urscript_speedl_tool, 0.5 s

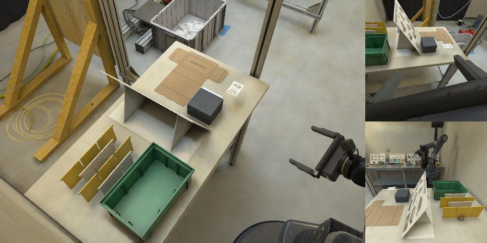R 360 814 441, -58 45 68, 59 -36 73, 110. Base. Camera 1143, -1 84 55, 100 1 0

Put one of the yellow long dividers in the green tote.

speedl(in_tool([0.001, 0.001, 0.005, 0.00, 0.00, 0.00]), a=5)
rq_move(0)
set_base([0.173, -0.134, 0.000])
